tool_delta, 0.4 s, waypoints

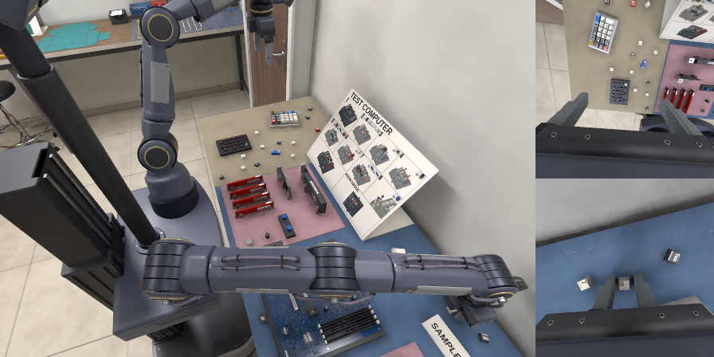R 461 757 225, 18 98 3, 17 0 -99, 28. L -25 398 912, 0 100 0, 32 0 -95, 110. Base. Camera 770, -2 74 67, 100 2 0

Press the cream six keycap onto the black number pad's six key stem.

R500500500500500500487 L500500500 B500500500
